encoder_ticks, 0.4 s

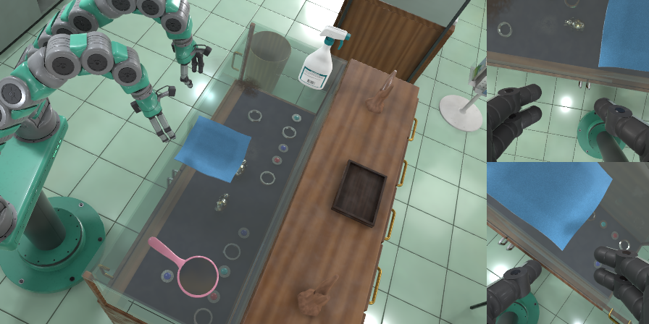R joints 21 6 -21 4 33 35 86, 623 16 134, 45 -10 -89, 39 -87 29, 50, tips 0 -34 145, 12 33 146, -12 33 146. L joints -1 10 2 5 -3 38 76, 662 247 131, 26 0 -97, -18 -98 -5, 50, tips 0 34 145, 12 -33 146, -12 -33 146. Camera 774 -664 1134, 8 52 -85, 98 11 16
2289,2114,1808,2093,2426,2449,3030,50,0,-34,145,12,33,146,-12,33,146,2041,2164,2070,2105,2014,2480,2914,50,0,34,145,12,-33,146,-12,-33,146

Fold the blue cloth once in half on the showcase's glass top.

2169,2175,1829,2046,2242,2470,3426,50,0,-35,145,12,33,146,-12,33,146,2045,2173,2071,2098,2013,2477,2895,50,0,34,145,12,-33,146,-12,-33,146
